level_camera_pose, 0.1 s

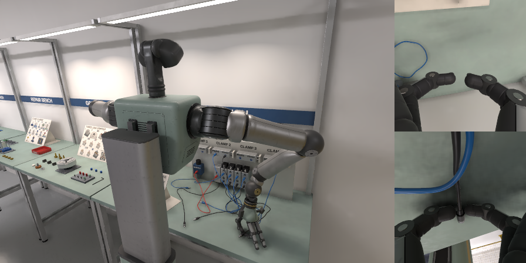R 185 792 821, -20 96 -18, 51 -6 -86, 11, tips 0 -15 128, 23 103 129, 0 14 131, -23 103 129. L -340 592 1383, 5 100 5, -67 0 75, 11, tips 0 15 129, 23 -103 129, 0 -14 130, -23 -103 129. Base. Camera 793, -2 31 95, 100 5 0
R546698455480596482551494414011t500500500i500500500m500500500r500500500 L415648596505600505433500575011t500500500i500500500m500500500r500500500 B500500500

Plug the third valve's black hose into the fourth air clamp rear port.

R546700455480596482551494414010t500501501m500498500 L415648596505600505433500575012
